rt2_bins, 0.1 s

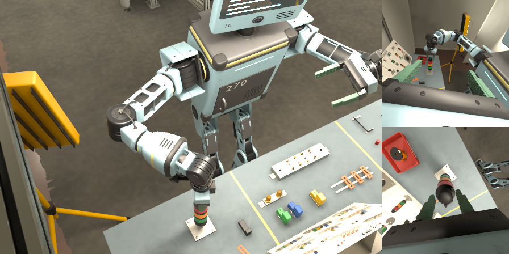R 450 -398 236, 0 0 -100, -92 40 0, 50. L 442 25 572, -25 -91 -34, -96 27 -1, 110. Base. Camera 918 -649 1376, -54 25 -80, 45 89 -2

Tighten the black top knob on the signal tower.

0 128 128 137 128 128 128 139 128 128 128 128 128 128 0 128 128 128
